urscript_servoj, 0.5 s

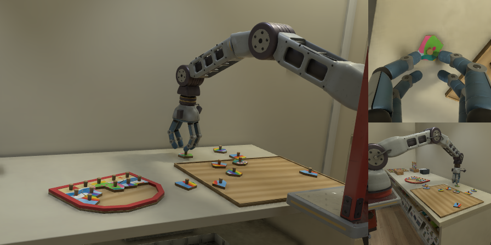R joints -10 66 53 0 61 162, 1014 129 46, 0 0 -100, -88 -47 0, 26, tips 18 -21 147, 18 22 147, -18 21 147, -18 -21 147. Torso joints 429. Camera -451 1001 478, 84 -50 -20, -49 -87 9
servoj([-0.1721, 1.1512, 0.9273, -0.0002, 1.0598, 2.8293])
rq_move(202)
set_thumb([0.018, -0.021, 0.147])
set_index([0.018, 0.022, 0.147])
set_middle([-0.018, 0.021, 0.147])
set_ring([-0.018, -0.021, 0.147])
set_torso([0.429])

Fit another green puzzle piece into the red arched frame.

servoj([-0.1693, 1.1829, 0.9204, -0.0007, 1.0341, 2.8415])
rq_move(239)
set_thumb([0.018, -0.011, 0.147])
set_index([0.018, 0.012, 0.147])
set_middle([-0.018, 0.012, 0.147])
set_ring([-0.018, -0.011, 0.147])
